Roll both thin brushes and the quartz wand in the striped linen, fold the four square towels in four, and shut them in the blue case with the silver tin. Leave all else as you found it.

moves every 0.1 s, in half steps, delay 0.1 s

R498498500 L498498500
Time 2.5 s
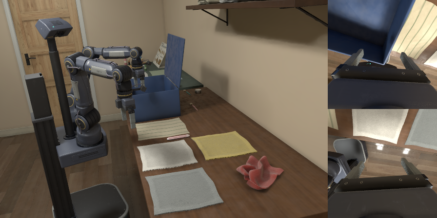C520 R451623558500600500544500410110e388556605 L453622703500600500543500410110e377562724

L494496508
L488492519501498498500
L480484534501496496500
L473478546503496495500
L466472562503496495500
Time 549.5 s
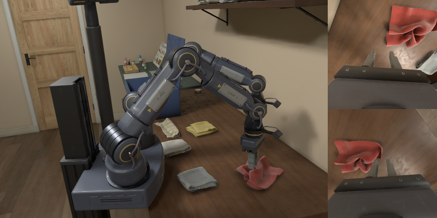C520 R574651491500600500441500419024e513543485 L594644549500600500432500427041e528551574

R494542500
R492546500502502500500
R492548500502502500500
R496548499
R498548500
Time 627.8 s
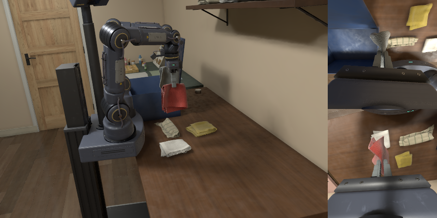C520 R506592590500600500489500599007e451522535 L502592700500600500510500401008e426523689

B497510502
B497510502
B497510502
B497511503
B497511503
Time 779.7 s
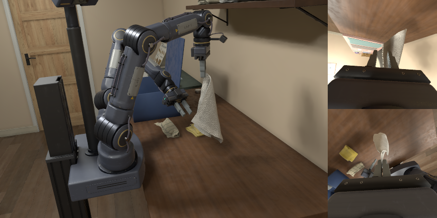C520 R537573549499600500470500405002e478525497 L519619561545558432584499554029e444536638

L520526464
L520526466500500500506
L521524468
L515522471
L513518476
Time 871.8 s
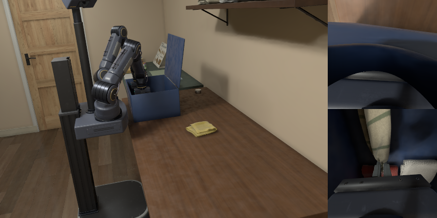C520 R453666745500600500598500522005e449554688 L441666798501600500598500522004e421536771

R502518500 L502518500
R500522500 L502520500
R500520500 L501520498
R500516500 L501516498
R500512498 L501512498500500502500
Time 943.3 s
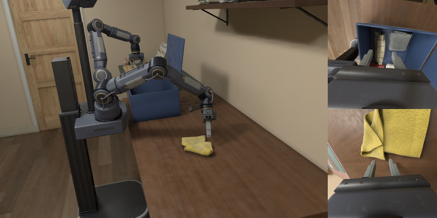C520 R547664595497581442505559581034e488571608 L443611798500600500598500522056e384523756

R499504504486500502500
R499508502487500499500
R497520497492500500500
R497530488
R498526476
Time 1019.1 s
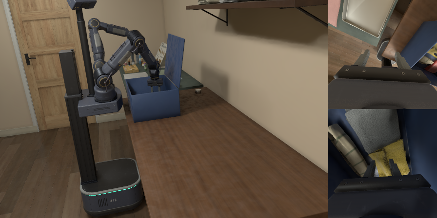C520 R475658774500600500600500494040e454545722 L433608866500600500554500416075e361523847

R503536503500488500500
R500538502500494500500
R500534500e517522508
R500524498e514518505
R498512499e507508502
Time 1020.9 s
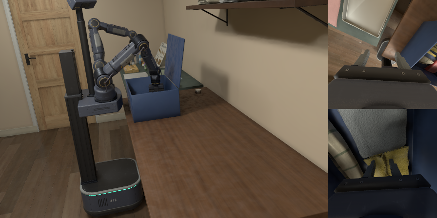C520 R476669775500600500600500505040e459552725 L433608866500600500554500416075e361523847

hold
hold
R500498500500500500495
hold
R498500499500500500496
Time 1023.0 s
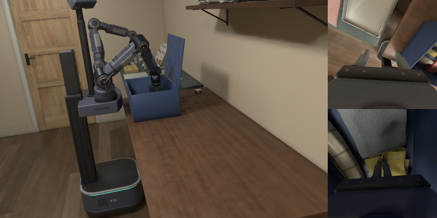C520 R477669775499600500600501505005e459552725 L433608866500600500554500416075e361523847

hold
R498500500500500500497
hold
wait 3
R500498498500500498505
hold
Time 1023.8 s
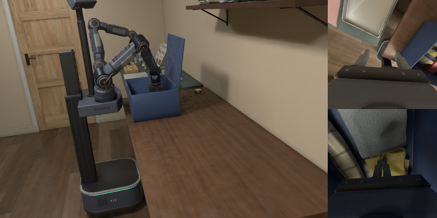C520 R476669775499600500600501505004e459552725 L433608866500600500554500416075e361523847

R498500499500500500500
hold
hold
R500498498
hold
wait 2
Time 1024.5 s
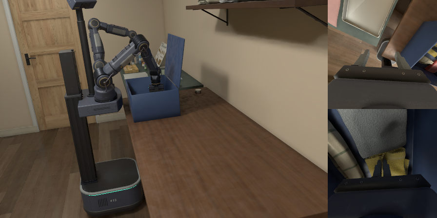C520 R476669775499600500600501504004e459552725 L433608866500600500554500416075e361523847

R499498496
hold
R500498492
R501498489
R502498485
R504496484
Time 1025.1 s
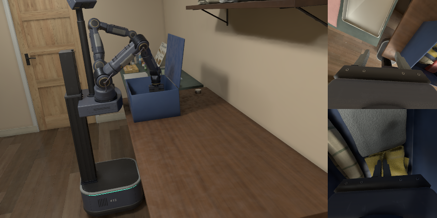C520 R477669773499600500600501505004e459552724 L433608866500600500554500416075e361523847

R504496484500500498500
R502496485
R502498485
R501498487
R501498489
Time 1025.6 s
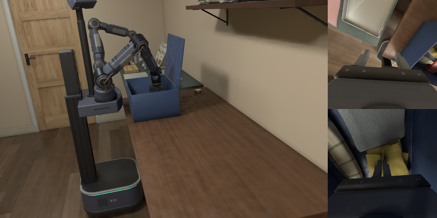C520 R478668770500600500600500504004e459551722 L433608866500600500554500416075e361523847

hold
R499498496
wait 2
R498500500502500500500
R499500502
R497500505
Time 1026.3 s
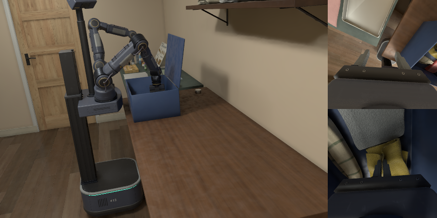C520 R478668769500600500600500504004e458551721 L433608866500600500554500416075e361523847

R496500507
R496500507
R496500507
R495500505
R497500505
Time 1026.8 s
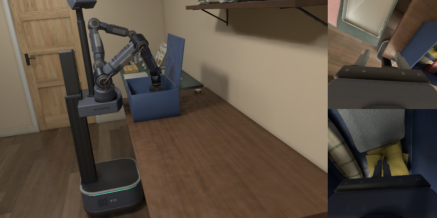C520 R478668771500600500600500504004e459551722 L433608866500600500554500416075e361523847

hold
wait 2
R498498499500500500523
R496498501500500500530
R495496503
R495496503500500500529
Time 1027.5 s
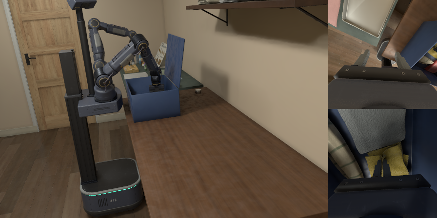C520 R477668772500600500600500504006e459551723 L433608866500600500554500416075e361523847

R495498505
R494498508
R494498508
R494500508
R494500508
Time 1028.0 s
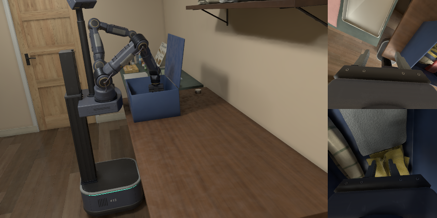C520 R476668774500600500600500504035e458551724 L433608866500600500554500416075e361523847

R496500509
R496502509
R496504507
R497506503
R498508499
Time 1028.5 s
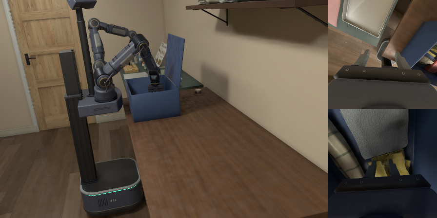C520 R475669776500600500600500504035e459552726 L433608866500600500554500416075e361523847

R498508499
R498506499
R500504498
R500502498
hold
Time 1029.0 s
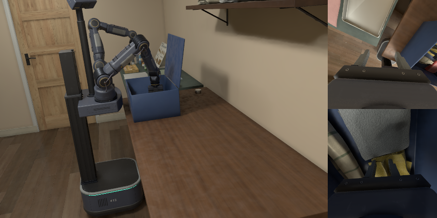C520 R475671776500600500600500504035e459553727 L433608866500600500554500416075e361523847

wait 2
R498502500
hold
R500502498
R500502498
hold
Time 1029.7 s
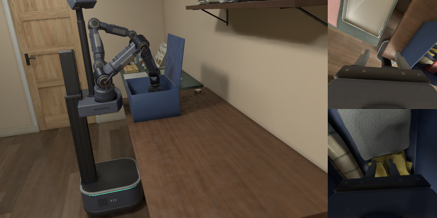C520 R475671776500600500600500504035e460553728 L433608866500600500554500416075e361523847

R498502499500500500497
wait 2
R500502498
hold
R498502499
R498502499
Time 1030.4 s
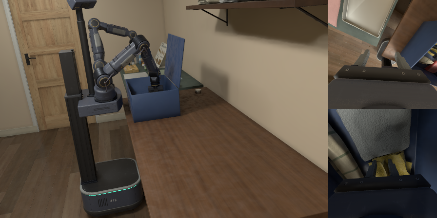C520 R475672776500600500600500504032e460553728 L433608866500600500554500416075e361523847

hold
R498504499
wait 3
R498502499500500500496
hold
R498502499500500500496
hold
R498504499
hold
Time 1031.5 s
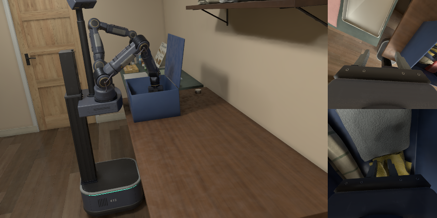C520 R475672776500600500600500504028e460553728 L433608866500600500554500416075e361523847

R498502499500500500495
hold
R498504499
hold
R498502499500500502495
hold
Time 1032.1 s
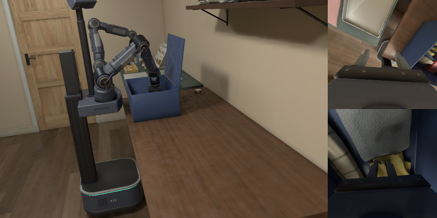C520 R475672776501600500600499504020e460553728 L433608866500600500554500416075e361523847

R498504499
hold
R498504499500498500495
R498502499
R498502499500500500500
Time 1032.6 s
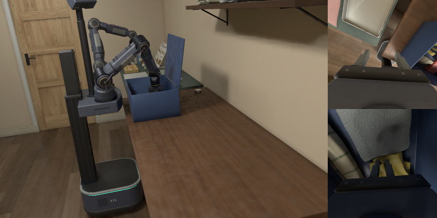C520 R475672776500600500600500505016e460553728 L433608866500600500554500416075e361523847

R498504499
R498504499500500500496
hold
hold
hold
R497502497500500500495
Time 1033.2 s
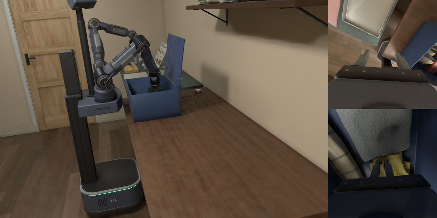C520 R475672776500600500600500505014e460553728 L433608866500600500554500416075e361523847

hold
R498504499
hold
R498504499500500500497
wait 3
R498502499500500502497
hold
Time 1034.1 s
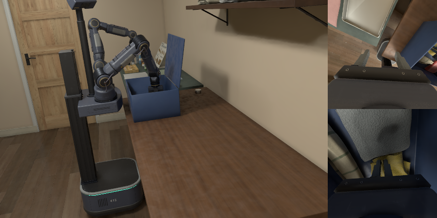C520 R475672776501600500600499505009e460553728 L433608866500600500554500416075e361523847

hold
hold
R497504497500500500497
R497504497500500500504
R496504499500500500504
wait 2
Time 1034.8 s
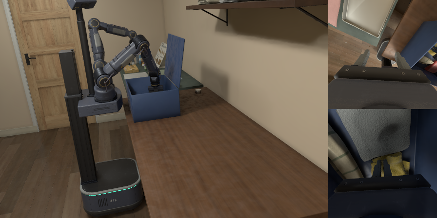C520 R475672776501600500600499505006e460553728 L433608866500600500554500416075e361523847

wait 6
R498500499
R497500497
R497498495
R497496495
R498492492500502502500
R498490490
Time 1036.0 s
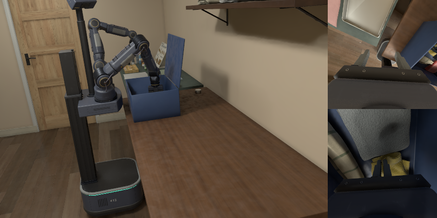C520 R475671776500600500600500505006e459552728 L433608866500600500554500416075e361523847

R499490488500500502504
R500494485
R502496483
R502498483
R502500485
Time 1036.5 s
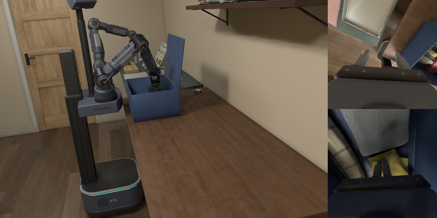C520 R476669773499600500600501505005e459551724 L433608866500600500554500416075e361523847

R502502485
R503504487
R502504491
R499506496
R499504496
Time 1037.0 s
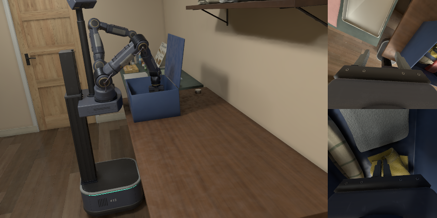C520 R477670770499600500600501504005e459551722 L433608866500600500554500416075e361523847

hold
R500502498
hold
hold
R498498500
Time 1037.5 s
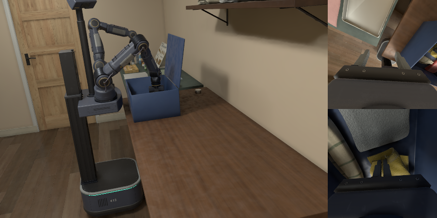C520 R477671770499600500600501504005e459552722 L433608866500600500554500416075e361523847

R499496502501500498500
R501494504
R501492506
R500492508
R499494511
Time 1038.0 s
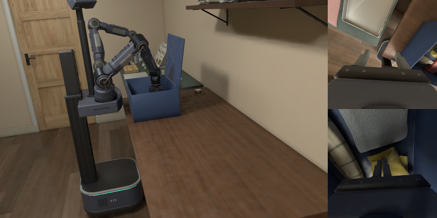C520 R477669771500600501600500504005e459551722 L433608866500600500554500416075e361523847

R497496513
R496500516
R496500516
R497502513
R497502511
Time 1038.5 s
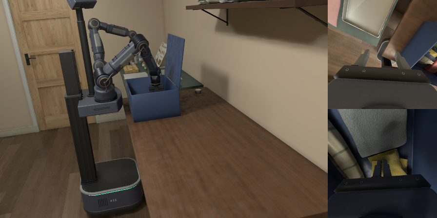C520 R477669775500600500600500505005e459552725 L433608866500600500554500416075e361523847

R498504507
R499506502
R498506500
hold
hold
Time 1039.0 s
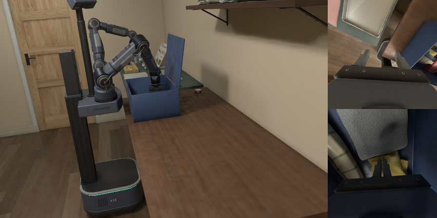C520 R476670776500600500600500504005e459553727 L433608866500600500554500416075e361523847

hold
R498500500500500498514
R498500500500500498504
R500500500500500500518
R500500498
R500500498500500500540
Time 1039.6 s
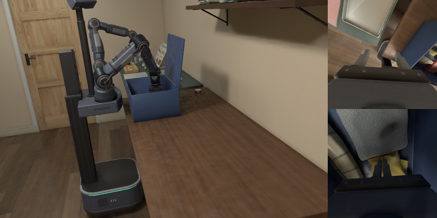C520 R476670776500600500600500504008e459552727 L433608866500600500554500416075e361523847

R498498499500500500537
R498498500500500500539
hold
hold
hold
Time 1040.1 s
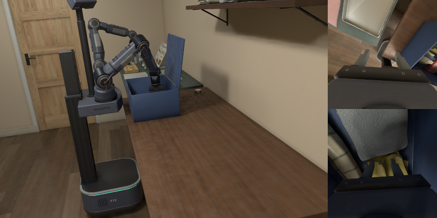C520 R476670776500600500600500504047e459553728 L433608866500600500554500416075e361523847

R500498498
hold
hold
R498498499500500500505
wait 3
R500498498500500500497
hold
hold
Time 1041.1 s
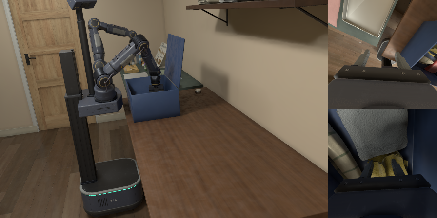C520 R476670776500600500600500504052e459552727 L433608866500600500554500416075e361523847

hold
R498490499
R498478499500500500503
R496464499
R495456497500502500506
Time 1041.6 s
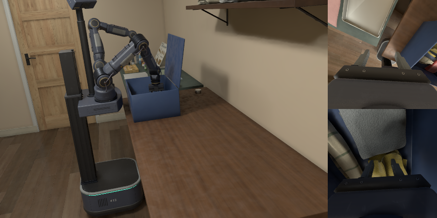C520 R476667776500600500600500505049e459551727 L433608866500600500554500416075e361523847

R495452497500506500500
R493450498502512500500
R491464496500518500500
R491480496500522500504
R491488496500524500500
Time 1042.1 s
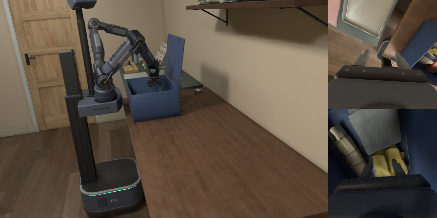C520 R475656776500600500600500494060e453544723 L433608866500600500554500416075e361523847

R491486496500524500500
R491486496500524500500
R491486496500524500504
R491488496500524500500
R491488496500524500500
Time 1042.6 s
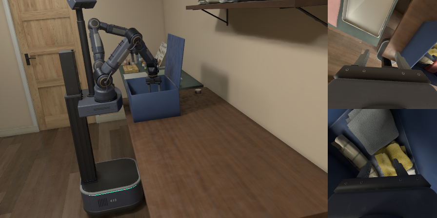C520 R473653775500600500596500473063e450541723 L433608866500600500554500416075e361523847

R491486496500524500500
R491486496500526500504
R491486496500526500500
R493488496500524500500
R493488496500522500500
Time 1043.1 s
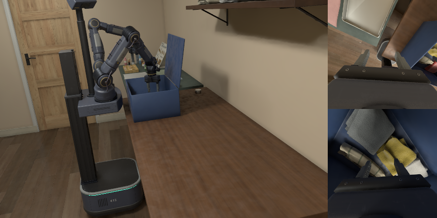C520 R471650775500600500587500451067e446538723 L433608866500600500554500416075e361523847

R491488496500524500505
R491488496500526500500
R491490498500524500503
R491492498500524500500
R493492496500524500503
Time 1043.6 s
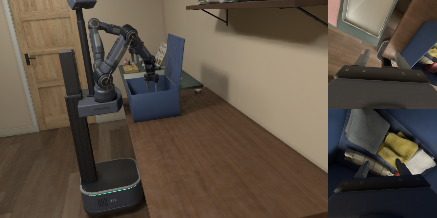C520 R469647774500600500575500433075e443535723 L433608866500600500554500416075e361523847

R493492496500524500500
R493492498500524500503
R493494498500524500500
R493494498500524500504
R491492498500524500500
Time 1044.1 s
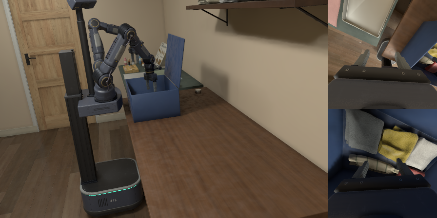C520 R468646774500600500558500418085e440533724 L433608866500600500554500416075e361523847

R491492498500524500503
R493494496500524500500
R493494496500524500503e495496497
R493492498500524500500
R493492498500524500500
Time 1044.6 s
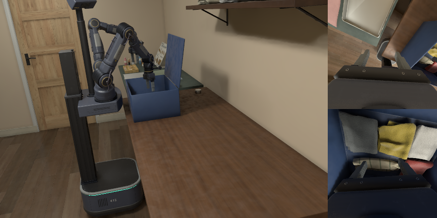C520 R466644773500600500538500408091e438532724 L433608866500600500554500416075e361523847

R493494498500520500500
R493494498500518500503
R495496497500514500500
R495496497500510500500
hold
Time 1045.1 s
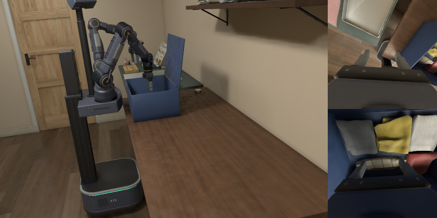C520 R465643773500600499523499403094e436530724 L433608866500600500554500416075e361523847

hold
hold
R501508498500500500493
R503518497
R507528496
R511538495502500500493
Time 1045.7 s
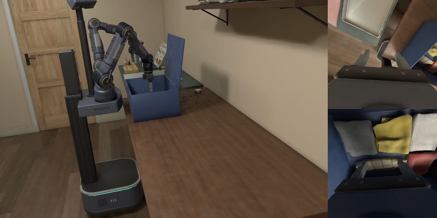C520 R465645773500600499522499402087e436531725 L433608866500600500554500416075e361523847

R513548493
R515556492500500498493
R515562494
R513562495502500500493
R507554496
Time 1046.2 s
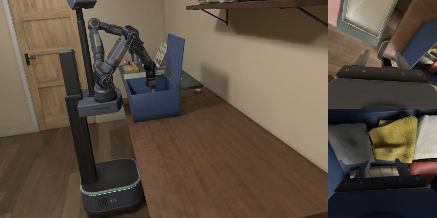C520 R469660772500600499522499402068e444537731 L433608866500600500554500416075e361523847

R501544496500500500493
R500532498
R498524500500500498493
hold
R498504499502500500493
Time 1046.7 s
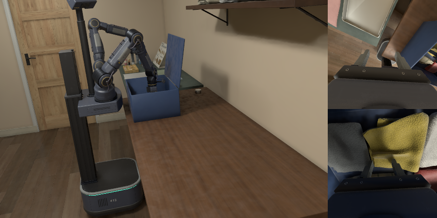C520 R470670771500600500521499402053e450543736 L433608866500600500554500416075e361523847

hold
R500498498500500500493
hold
R498498499500500500493
hold
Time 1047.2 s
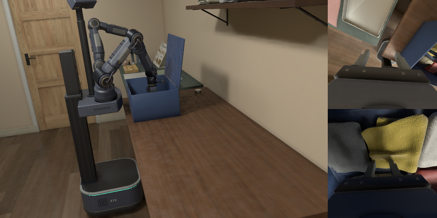C520 R470670771500600500521500402033e450543737 L433608866500600500554500416075e361523847

R498500499
R500502498
hold
hold
R498500499
R498502499500500500495
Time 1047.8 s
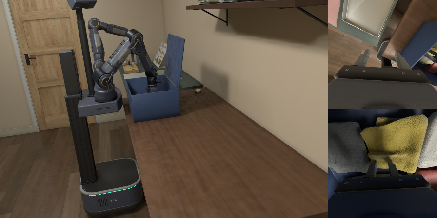C520 R470670771500600500521500402032e450544737 L433608866500600500554500416075e361523847

hold
hold
hold
R500500498500500500496
R500502498
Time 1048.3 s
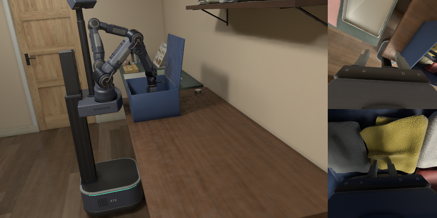C520 R470670771500600500521500402023e450544737 L433608866500600500554500416075e361523847

R498502499500500500496
hold
R498500500502500500496
hold
R500502498
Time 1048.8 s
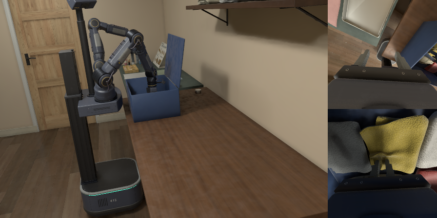C520 R470671771500600500521500402016e450544737 L433608866500600500554500416075e361523847

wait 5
R498502499
hold
hold
hold
R500502498500498500495
hold
R498500499500500500500
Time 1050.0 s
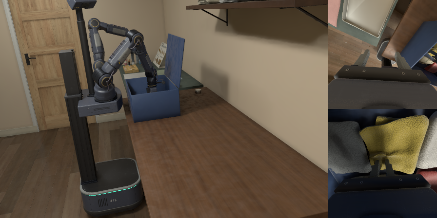C520 R470671771500600500522500402016e451544737 L433608866500600500554500416075e361523847

R498500499
R498502499500500500497
hold
R500502498500500500497
hold
